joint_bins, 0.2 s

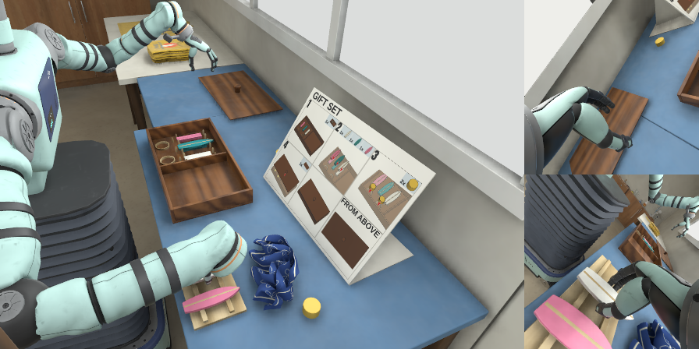R joints 9 69 -5 99 136 -101 -52, 366 -386 37, 0 -1 -100, -8 100 -1, 30, tips 13 18 105, 18 60 105, 3 61 105. L joints 34 57 4 104 95 -106 39, 526 369 182, -1 0 -100, -96 28 1, 56, tips 13 -5 105, 18 -74 105, 3 -74 105. Torso joints 226. Base. Camera 319 -869 677, 26 74 -62, 95 -32 2

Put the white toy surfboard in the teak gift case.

129 142 133 137 142 127 138 49 128 128 128 128 128 128 128 128 128 128 128 128 128 128 128 128 178 128 128 128 128 128 128 128 128 128 128 128 128 128
